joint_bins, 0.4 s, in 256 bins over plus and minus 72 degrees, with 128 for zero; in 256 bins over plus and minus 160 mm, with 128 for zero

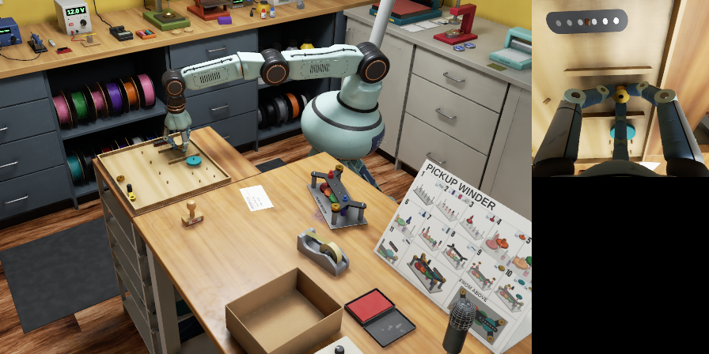R joints 134 87 19 6 81 -166, -540 -510 828, 1 2 -100, 87 50 2, 20, tips 0 -17 146, 16 9 146, -16 10 146. Torso joints 233. Base. Camera 532 -1816 1824, -40 73 -56, 87 49 1

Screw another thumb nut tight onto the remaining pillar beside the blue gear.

128 127 126 128 131 128 10 128 128 128 127 127 128 129 128 127 128 128 128 128
